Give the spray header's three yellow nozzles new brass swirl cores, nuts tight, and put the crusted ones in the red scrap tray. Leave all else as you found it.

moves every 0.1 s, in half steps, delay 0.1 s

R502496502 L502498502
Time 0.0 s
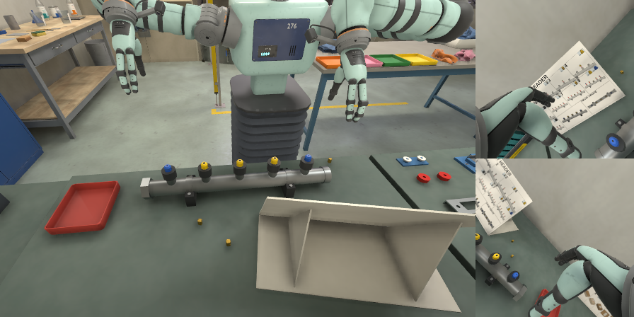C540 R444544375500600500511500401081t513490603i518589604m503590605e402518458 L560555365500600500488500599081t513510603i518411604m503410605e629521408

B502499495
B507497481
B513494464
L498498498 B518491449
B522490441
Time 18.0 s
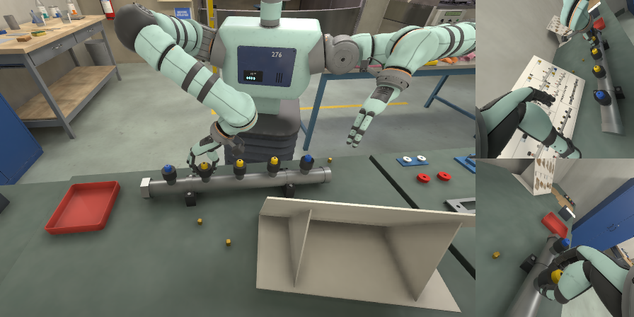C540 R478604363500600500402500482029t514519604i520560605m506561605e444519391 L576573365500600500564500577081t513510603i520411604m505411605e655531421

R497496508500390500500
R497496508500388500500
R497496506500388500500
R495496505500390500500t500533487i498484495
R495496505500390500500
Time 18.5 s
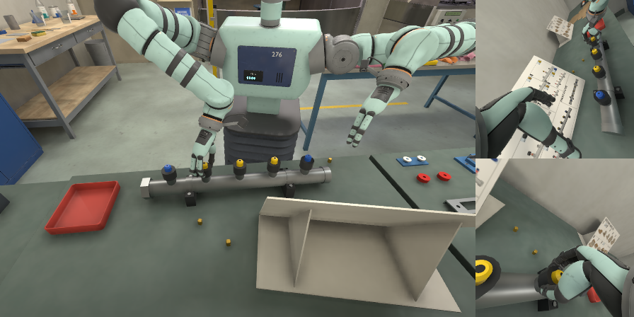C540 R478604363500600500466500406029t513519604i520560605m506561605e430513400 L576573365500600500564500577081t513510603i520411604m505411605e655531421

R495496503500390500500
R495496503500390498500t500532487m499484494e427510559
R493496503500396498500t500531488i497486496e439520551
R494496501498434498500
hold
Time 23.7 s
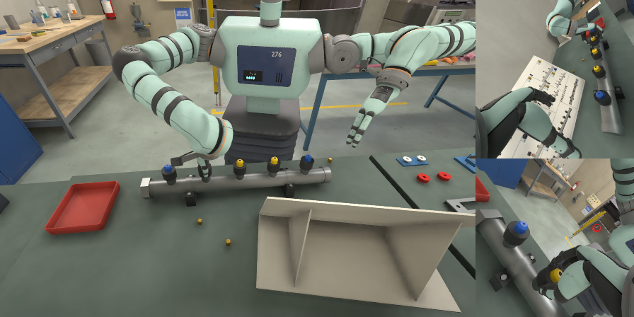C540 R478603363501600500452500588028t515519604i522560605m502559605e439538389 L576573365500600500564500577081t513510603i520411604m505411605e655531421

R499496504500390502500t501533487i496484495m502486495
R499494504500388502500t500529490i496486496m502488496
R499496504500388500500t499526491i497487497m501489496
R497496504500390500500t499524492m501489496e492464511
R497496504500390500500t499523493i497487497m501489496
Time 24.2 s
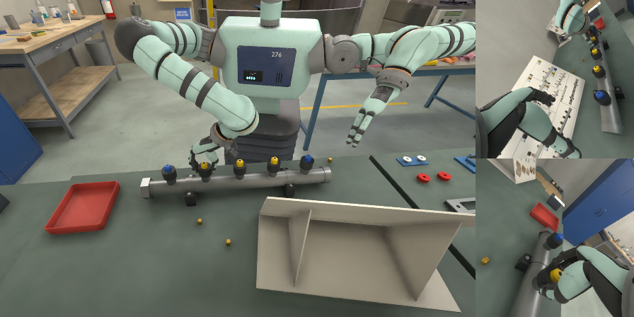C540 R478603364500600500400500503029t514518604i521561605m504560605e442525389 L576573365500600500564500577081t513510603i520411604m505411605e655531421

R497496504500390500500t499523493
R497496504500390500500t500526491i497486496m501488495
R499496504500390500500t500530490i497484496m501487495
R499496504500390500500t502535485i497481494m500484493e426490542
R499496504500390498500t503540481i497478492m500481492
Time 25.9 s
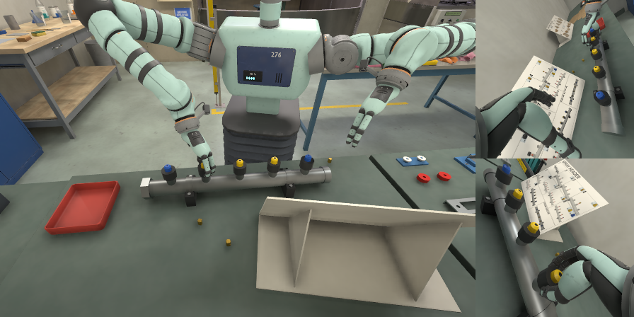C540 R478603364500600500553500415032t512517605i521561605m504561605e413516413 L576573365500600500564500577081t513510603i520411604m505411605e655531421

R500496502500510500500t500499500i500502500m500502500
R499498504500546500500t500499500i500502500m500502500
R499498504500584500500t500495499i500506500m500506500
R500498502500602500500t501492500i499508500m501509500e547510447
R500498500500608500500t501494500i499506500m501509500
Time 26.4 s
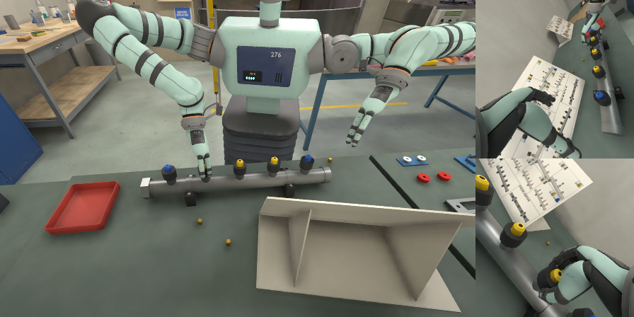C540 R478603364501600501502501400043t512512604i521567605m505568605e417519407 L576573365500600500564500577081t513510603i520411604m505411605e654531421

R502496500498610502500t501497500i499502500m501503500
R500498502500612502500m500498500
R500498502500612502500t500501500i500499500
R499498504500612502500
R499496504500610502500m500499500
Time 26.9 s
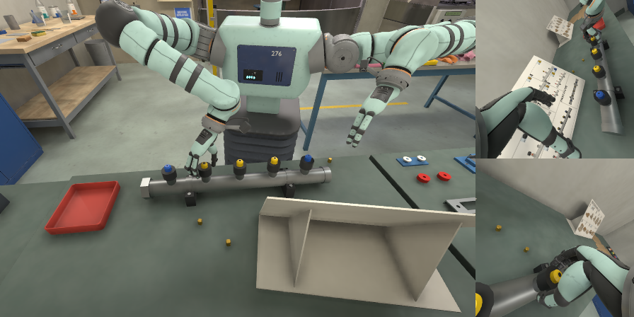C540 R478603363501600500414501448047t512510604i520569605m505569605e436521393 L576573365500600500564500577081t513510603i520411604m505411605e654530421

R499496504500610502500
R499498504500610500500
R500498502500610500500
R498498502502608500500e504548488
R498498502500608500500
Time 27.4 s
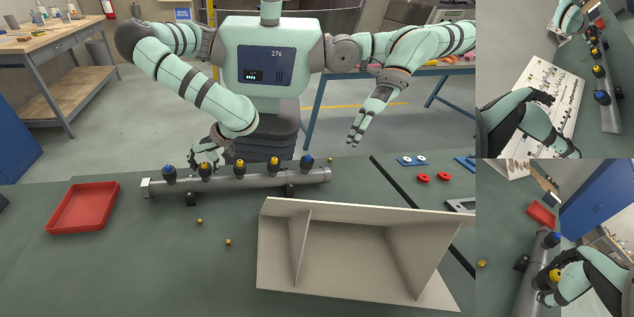C540 R478603364500600500413500549046t512510604i520569605m505569605e443531388 L576573365500600500564500577081t513510603i520411604m505411605e654531421

R498500502500608500500
R497498504500608500500
R497498504498608500500
R497498504498608498500e447578526
R497500504500608498500
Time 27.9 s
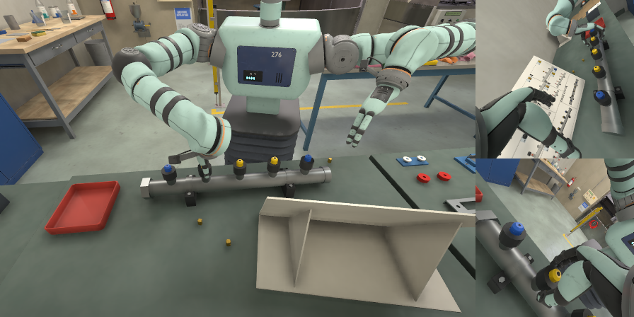C540 R478603364500600500498500600046t512510604i520569605m505569605e432548392 L576573365500600500564500577081t513510603i520411604m505411605e655531421

R498500502500610498500
R498500502498610500500
R498498502498608500500
R500498502498608498500e457586566
R500498502498602498500
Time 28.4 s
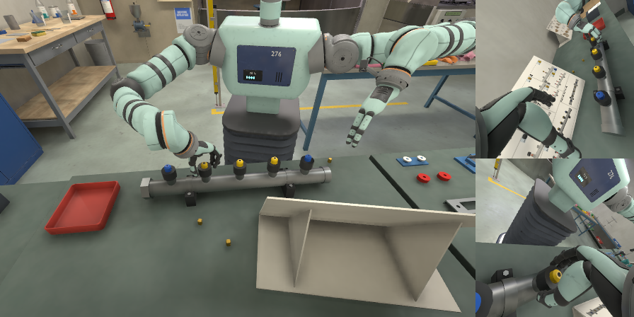C540 R478603364499600501585500553046t512510604i520569605m505569605e418570406 L576573365500600500564500577081t513510603i520411604m505411605e655531421

R498498502498564498500
R500496502498522498500
hold
R502498502500500500500
hold
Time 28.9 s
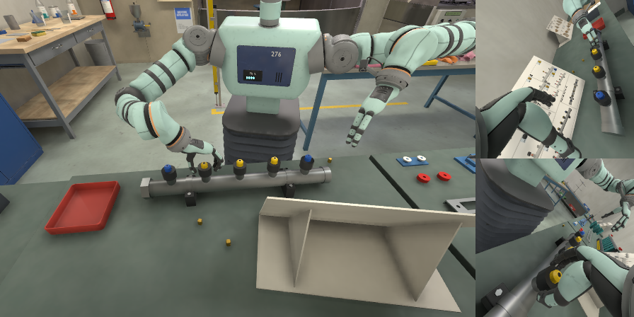C540 R478603364500600500597500526046t512510604i520569605m505569605e416576412 L576573365500600500564500577081t513510603i520411604m505411605e655531421

hold
R500498502500498500500t500503500i500497500m500497500
R500498502500496500500t500508500i500492500m500491500
Rt500509500i500491500m500491500
R500496502498490500500t501512498i499494499m500494498
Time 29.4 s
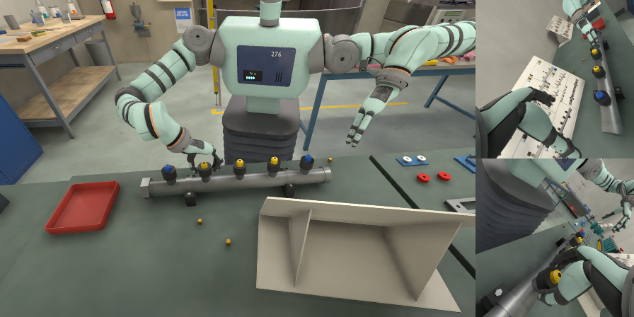C540 R478603364500600500596500528035t513515605i520563605m505562605e416576412 L576573365500600500564500577081t513510603i520411604m505411605e655531421

R500496502498454500500t502527492i498488497m500489496
R500498502500416502500t505541481i498481494m499482492
R502496502500396502500t505543478i498479493m499480491
R502494502500390500500t504544477i498477492m499477490
R504494503500390500500
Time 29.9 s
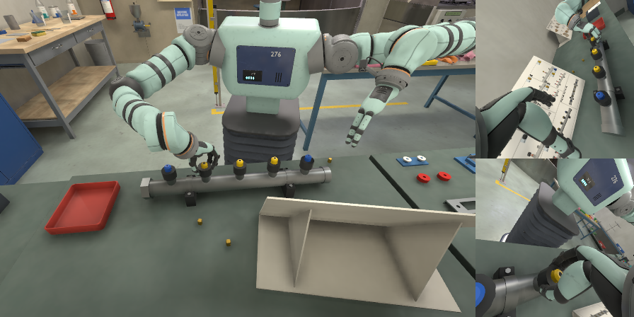C540 R477603363501600500552500586028t515519604i520560605m503561604e423559399 L576573365500600500564500577081t513510603i520411604m505411605e654531421

R503494505500390502500m501478491
R501496504500390502500t502542478
R501496504500390502500t501540481i497480494m502481493e560430470
R501494504500388502500t500537483i497482494m500482493
R499496504500388502500t499535485i497483495m499484494
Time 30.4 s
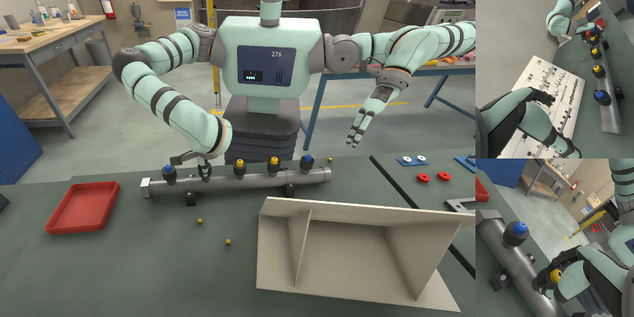C540 R478603363500600500453500588029t515519604i521560605m505560605e439539389 L576573365500600500564500577081t513510603i520411604m505411605e655531421

R499496504500388502500t499532487i497484495m499484494
R499496504500388502500t499531488i498485496m500485495e520454499
R499496504500390500500t499530489
R499496504500390500500t499529489i498486496
R499496504500388500500t499529490m500485495
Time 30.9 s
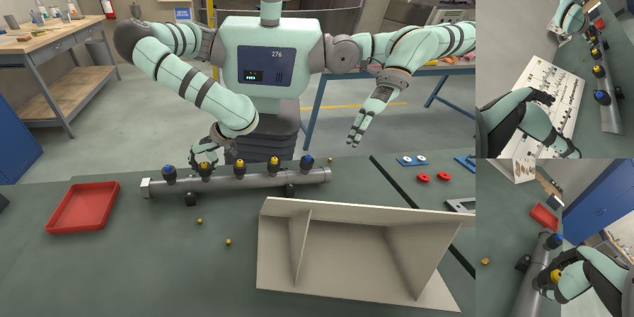C540 R478603363500600500400500504029t513518604i521560605m505561605e442525389 L576573365500600500564500577081t513510603i520411604m505411605e654531421

R499496506500388500500t500528490i498487497m500486495
R499496506500390500500e455476527
R497496506500390500500
R497496504500390500500t501529489i498486496m499485494
R497496504500390500500
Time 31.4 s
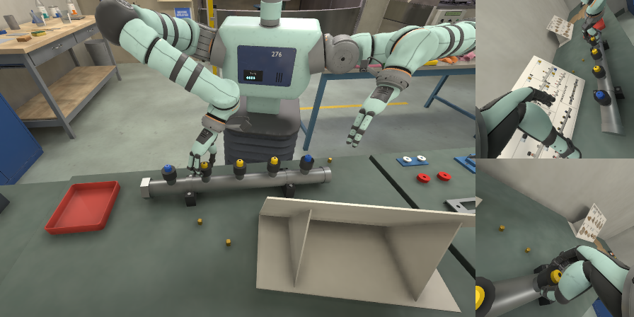C540 R478603363500600500447500415029t512518604i521560605m506561605e430518398 L576573365500600500564500577081t513510603i520411604m505411605e654531421

R497496504500388500500
R497496504500388498500t502530489
R497496504500388498500t503532488m499484494
R497496504500396498500
R497496504498436498500i497485496
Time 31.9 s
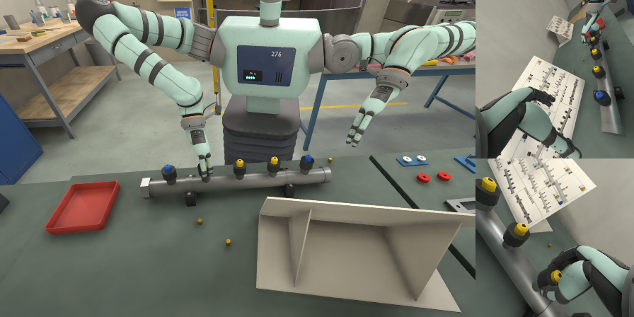C540 R478603364499600501545501411029t512519604i521560605m505561605e413518413 L576573365500600500564500577081t513510603i520411604m505411605e655531421

R498496502498478498500m500483494
Rt503533487
Ri498484495
Rt502525492i499488497m500487496
Rt500509498i499496499m500495499
R498496502500502500500t500499500i500501500m500501500
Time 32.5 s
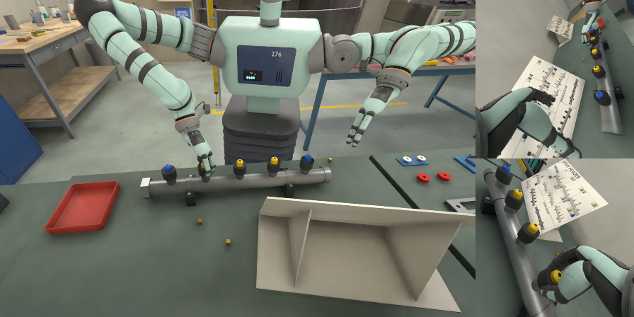C540 R478603364500600500553500415030t513518604i521560605m505561605e412517414 L576573365500600500564500577081t513510603i520411604m505411605e654531421

R500496502500504500500t500499500i499501500
R500496502500510500500t500498500i500502500m500502500
R497498504500544500500t500499500i500502500m500502500
R499498504500582500500t500494500i500506500m500506500e519514469
R500498502500602498500t500493500i499509500m500509500
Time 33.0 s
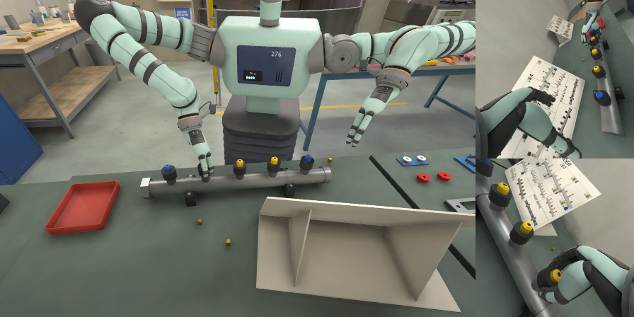C540 R477603364500600501522501402037t513515604i521564605m505565605e414519411 L576573365500600500564500577081t513510603i520411604m505411605e655531421

R502496500498608500500m500506500
R502496502498610502500t500498500i500502500m500501500
R502496502500610502500
R502498502500610502500
R500498502500608502500
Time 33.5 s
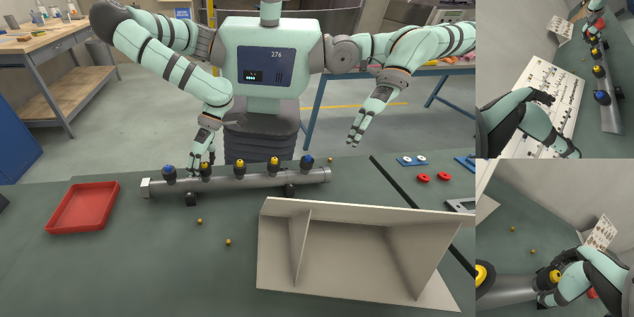C540 R478603363501600500428501431047t513510604i520569605m505569605e432521395 L576573365500600500564500577081t513510603i520411604m505411605e654531421

R500496502500608502500
R499498504500610500500
R499498504500610500500
R500498502500608500500
R498498502500606500500
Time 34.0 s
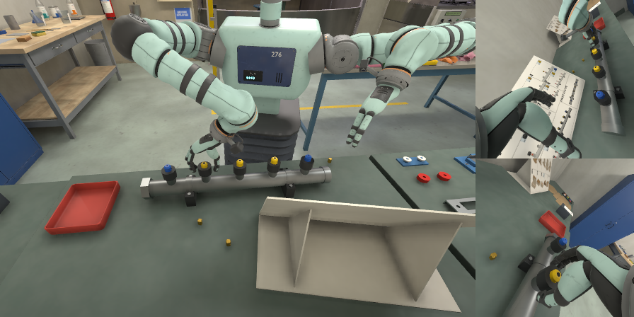C540 R478603364500600500404500527047t513510604i520569605m505569605e443528389 L576573365500600500564500577081t513510603i520411604m505411605e654531421

R497498504500606500500e493550495
R497498504500608500500
R498498502500608500500
R498500502500606498500
R497500504500606498500e450576522
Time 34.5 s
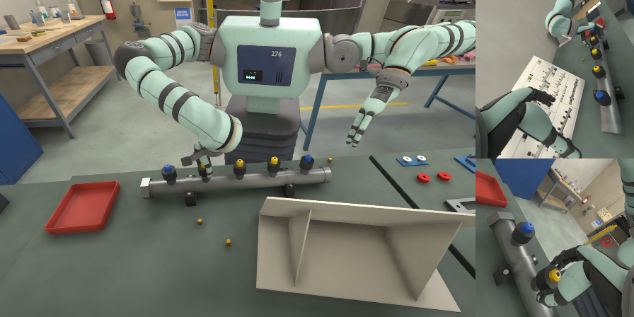C540 R478602364500600500473500596047t513510604i520569605m505569605e436543390 L576573365500600500564500577081t513510603i520411604m505411605e654530421

R497498504500606500500
R498498502498608500500
R500498502498608500500
R497498504498600498500e455584553
R497498504498562498500
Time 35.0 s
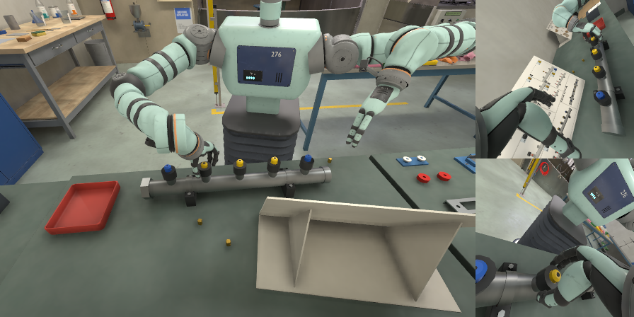C540 R478602364500600500567500574047t513510604i520569605m505569605e422565402 L576573365500600500564500577081t513510603i520411604m505411605e655531421

R498498502500522498500
hold
hold
R502498502
hold
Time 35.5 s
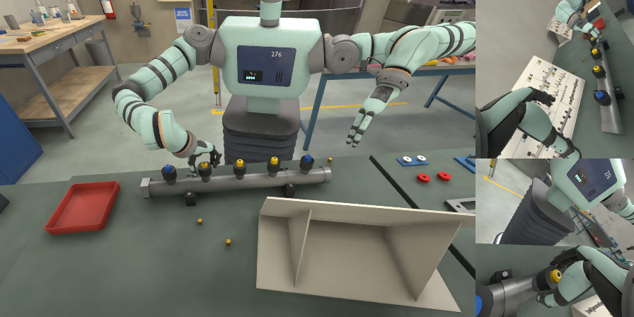C540 R478603364500600501574499567047t513510604i520569605m505569605e420567403 L576573365500600500564500577081t513510603i520411604m505411605e655531421

Rt500506500i500494500m500494500
R499498504498498500500t500512500i500489500m500489500
Rt500509500i500491500m500491500
R500498502500496500500t501512498i499495499m500495498
R500498502500474502500t503527491i498490497m500490495
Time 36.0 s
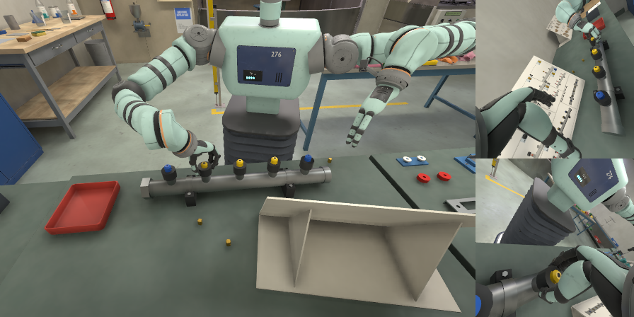C540 R478603364500600500573500569033t512516605i520561605m505561606e421567403 L576573365500600500564500577081t513510603i520411604m505411605e655531421

R500496502500434502500t505542481i497481494m499482492
R502496502500404500500t505543478i498479493m499481492
R501496504500394500500t505544477i498476492m499478491
R501494504500392500500i498475492
R499494504500390502500i497475491m501479491
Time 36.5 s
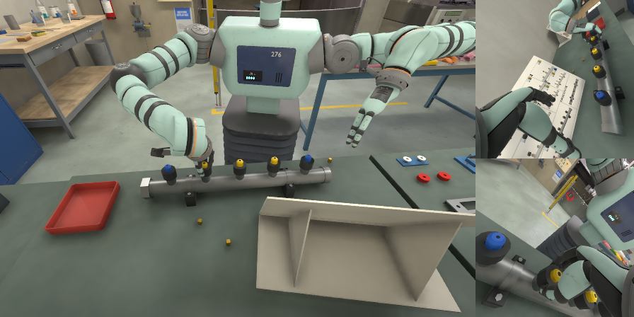C540 R478603363501600500498500600028t514519604i520561605m502559604e432548392 L576573365500600500564500577081t513510603i520411604m505411605e655531421

R499494504500390502500t503542479i497476492m502481492
R499496504500390502500t502539481i498478493m502483493e545440485
R497496504500390500500t501537484i499479494m501483494
R497496504500392500500t500535485i499481494m501484494
R498496502500392502500t500533487i499482495m501485495
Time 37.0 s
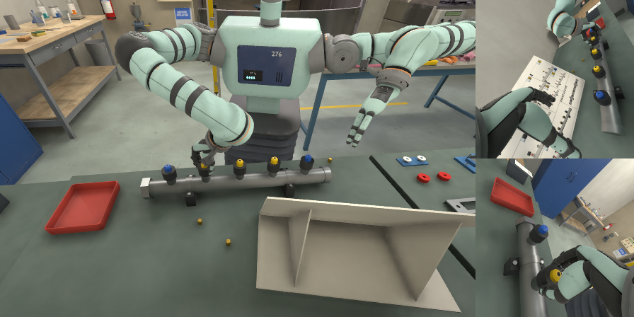C540 R478603364500600500413500550029t513519604i519561605m504560605e442531388 L576573365500600500564500577081t513510603i520411604m505411605e654530421

R498496502500390502500t500531488i499483495m501486495e499460508
R497496504500392500500t501530489i499484496
R497496504500394500500t502528490i498485496m500487495
R498496502500394500500t502527491i498486496
R498496502500392500500t502526492i497487497m499487496
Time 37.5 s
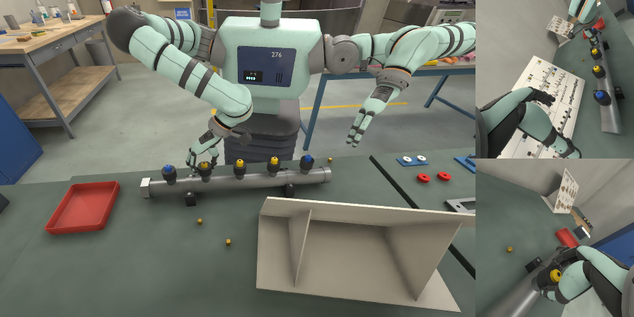C540 R478603364500600500413500451029t511518604i521560605m505560605e437521393 L576573365500600500564500577081t513510603i520411604m505411605e654531421

R500496502500392500500t503525492i498487497m500488496e433488537
R499496504500394498500t503527492
R497496504500394498500t504529490i498485496m500486495
R500496502500392498500t504532488i497483495m499484494
R500496502500392498500t505533487
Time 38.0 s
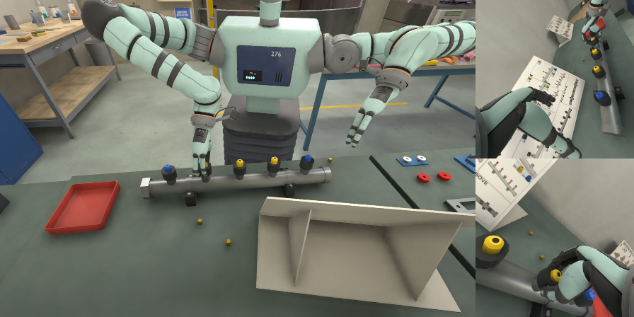C540 R478602364499600500498500400029t510519604i521561605m505561605e418519406 L576573365500600500564500577081t513510603i520411604m505411605e655531421

R498498502500392498500i497482495m500483494
R498496502500418498500t506534486m500482493
R498492500499462496500t506535485i498481494
R500492500
Rt506534486
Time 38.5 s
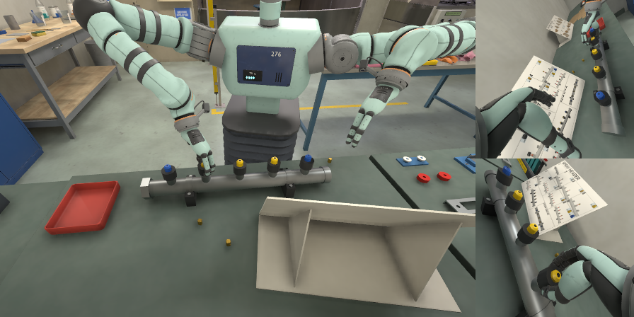C540 R478602364500600500554500416029t510519604i520561605m504561605e411518415 L576573365500600500564500577081t513510603i520411604m505411605e654531421

R500496502
Rt506532488i498482495m501484494
Rt505531488i498483495
R500490502500504500500t504525492i498487497m500488496
R500480502500508500500t504520494i498490498m500491497
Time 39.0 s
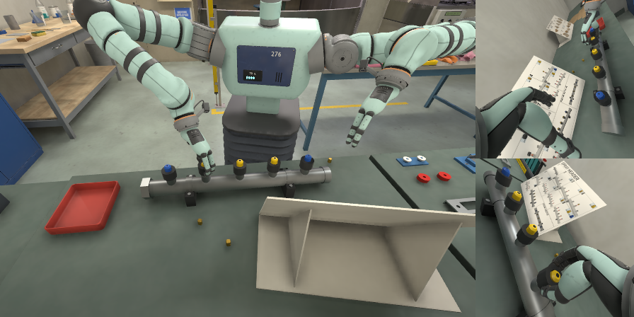C540 R478601364500600500553500415029t511519604i520561605m506561605e411517415 L576573365500600500564500577081t513510603i520411604m505411605e654531421

R500472502500512500500t503517495i498491498m500492497e508480503
R500468502500512500500t502515496i499492498m500493498
R498454498500512502500t501513497i499493498m500494498
R495436491500512500500t501512498
R489436470500512500500t501512498
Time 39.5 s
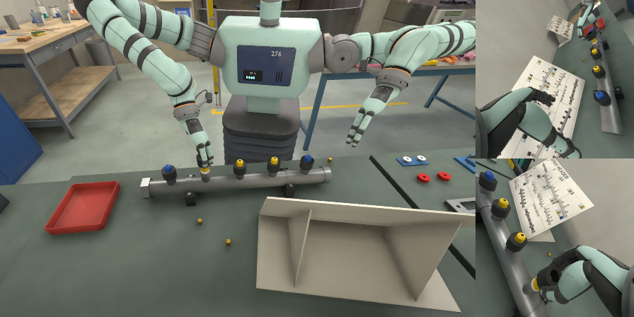C540 R477590362500600500543500410031t513518604i520561605m505561605e412510418 L576573365500600500564500577081t513510603i520411604m505411605e654530421

R480454438500512500500t501512498m500495499
R474474414500514500500t501512498i499494499m500496499
R472490404500514500500t501511498
R472502404500512502500
R471510406498512502500t500511498
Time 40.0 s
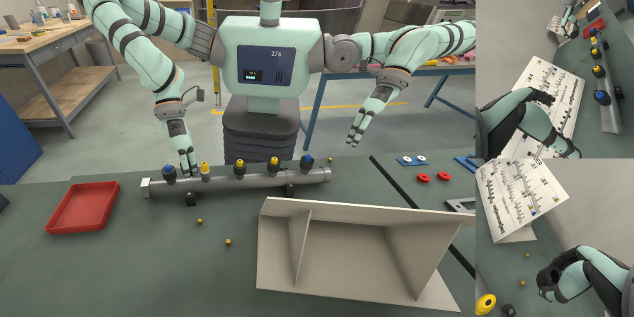C540 R471584340500600501532501405031t513517605i520561605m505561605e418509412 L576573365500600500564500577081t513510603i520411604m505411605e654530421

R472526412498512500500
R474548423498512500500
R478568439496514501500i499495499
R485586459496514501500
R491596478498512500500e525560462
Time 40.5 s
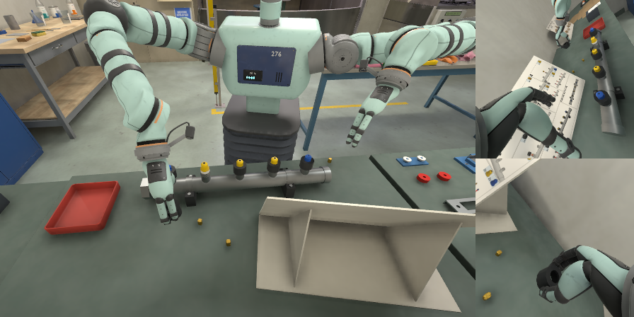C540 R465600321500600501520501402031t512517605i520561605m505561605e425521400 L576573365500600500564500577081t513510603i520411604m505411605e654530421

R495600491498512500500
R498594500498512502500
R499584504498512502500
R499566504498514500500
R499542504498514500500
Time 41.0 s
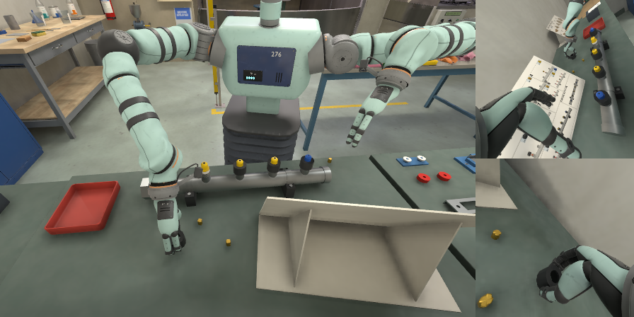C540 R465623319500600500508500400031t512517605i520561605m505561605e429536394 L576573365500600500564500577081t513510603i520411604m505411605e655531421

R499522504500510500500
R499508504500504500500
hold
hold
hold
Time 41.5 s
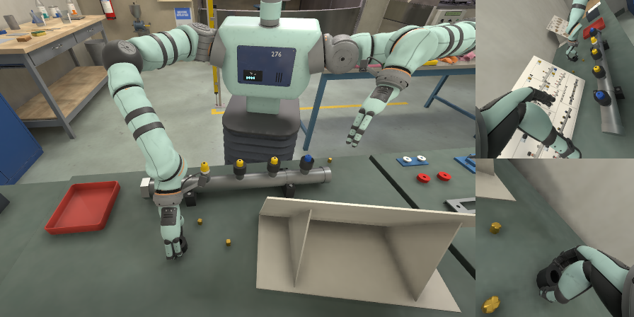C540 R465626319500600500504500400031t512517605i520561605m505561605e430539393 L576573365500600500564500577081t513510603i520411604m505411605e655531421

hold
R497498504
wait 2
Rt500508499i500496500m500497500
Rt500503500i500499500m500499500
R500498502500498500500t500499500i500501500m500501500
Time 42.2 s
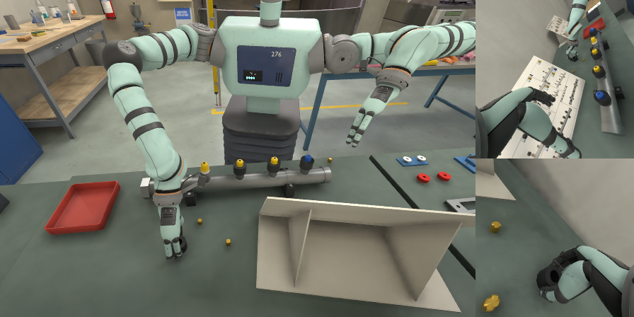C540 R464626319500600500504500400032t512517605i520562605m505561605e430539393 L576573365500600500564500577081t513510603i520411604m505411605e655531421

Rt500499500m500501500
Rt500498500i500502500m500502500
Rt500498500i500503500m500503500
R497496504500498500500t500494500i500506500m500506500
R497494504t500495500i500504500
R499484504500502500500t501497500
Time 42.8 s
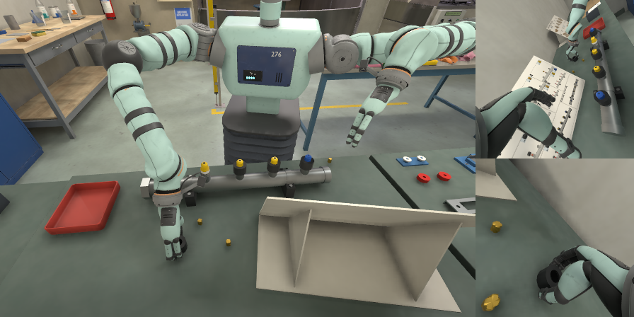C540 R464626319500600500506500400041t512512605i520567605m505566606e430538393 L576573365500600500564500577081t513510603i520411604m505411605e655531421

R499470504
R500446502498502500500
R500420502
R501404504
R502396511
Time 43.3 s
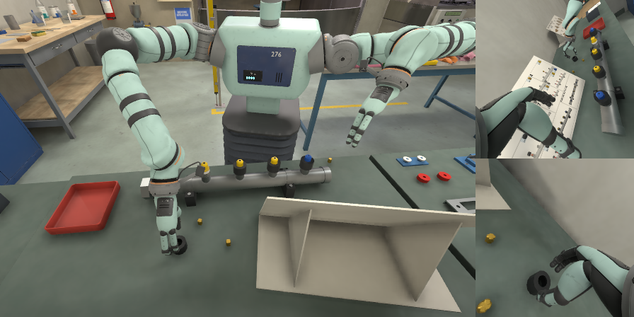C540 R464613319500600499504499400045t513511605i520568605m505568605e428527396 L576573365500600500564500577081t513510603i520411604m505411605e655531421

R504396523
R510400538
R516416560502500500500
R521436579
R525460591
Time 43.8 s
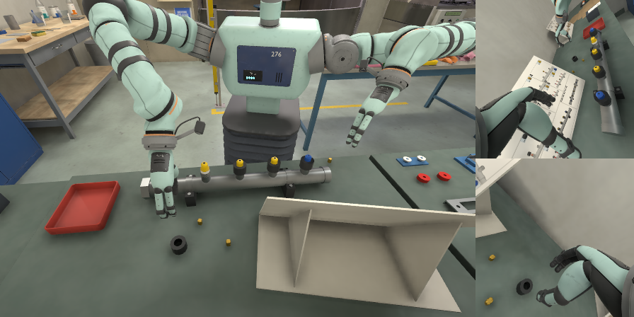C540 R467588329500600499504499400045t513511605i520568605m505568605e423510407 L576573365500600500564500577081t513510603i520411604m505411605e655531421

R528480600e486464536
R529492604
R529502602
R527524592
R522544577
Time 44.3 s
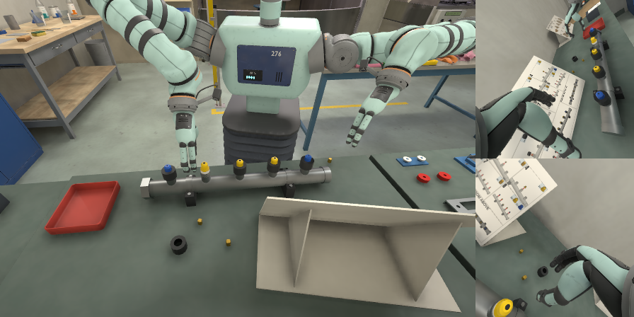C540 R475585356500600499504499400045t513511605i520568605m505568605e419504414 L576573365500600500564500577081t513510603i520411604m505411605e654530421

R512554547
R503554519
R501544506
R499528504
R499512504
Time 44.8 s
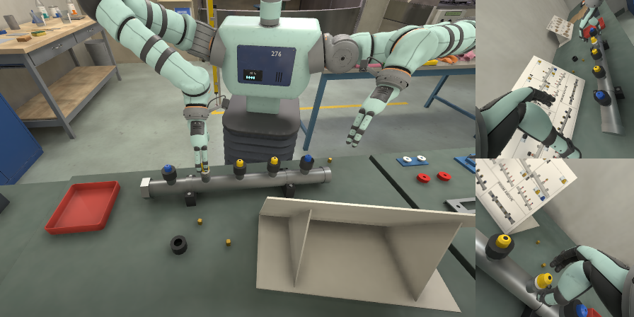C540 R478598364500600500504500400045t513511605i520568605m505568605e420511409 L576573365500600500564500577081t513510603i520411604m505411605e654530421

R500502502
hold
hold
hold
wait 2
R498496502
